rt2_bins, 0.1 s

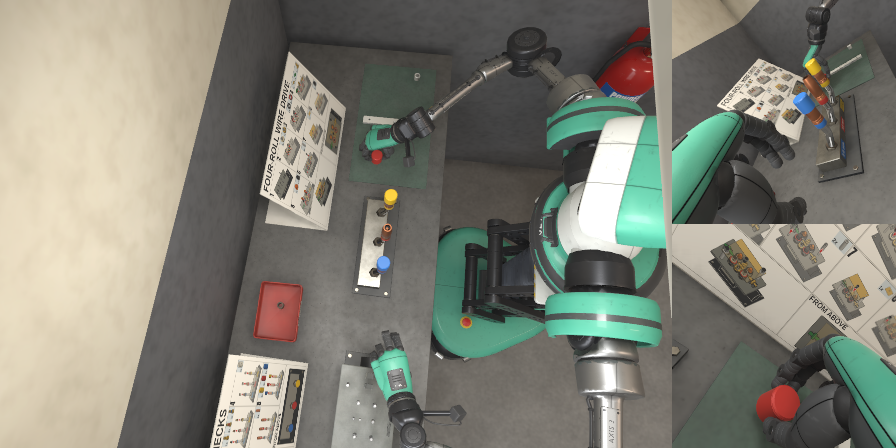R 508 -249 63, 0 -1 -100, 100 0 0, 26, tips 15 25 124, 23 65 125, 6 66 125, -10 40 61, -21 39 55. L 418 304 208, 14 -38 -91, -32 86 -40, 37, tips 15 -21 124, 24 -73 125, 6 -73 125, -10 -41 66, -21 -40 59. Base. Camera 493 336 1281, 8 -28 -96, -99 -13 -5

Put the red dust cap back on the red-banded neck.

0 128 128 143 128 128 128 227 128 128 128 128 128 128 128 128 128 128 128 127 128 128 128 128 128 128 128 128 128 156 128 128 128 128 128 128 128 128 128 128 128 128 128 128 128 128 128 128
